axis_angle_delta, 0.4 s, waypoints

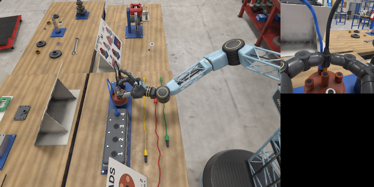R 932 -297 1026, 97 -26 -3, -26 -97 1, 8, tips 0 -18 158, 30 95 176, 0 13 160, -30 95 176. Camera 721 516 1928, 6 -64 -77, -100 -6 -3

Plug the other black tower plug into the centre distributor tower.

position: 0.0 0.0 -0.4; rotation: -0.44 -0.55 -0.71 0.1; gripper: 0.0; thumb: 0.0 1.4 -0.8; index: 0.0 0.0 0.0; middle: 0.0 -2.1 -1.3; ring: 0.0 0.0 0.0
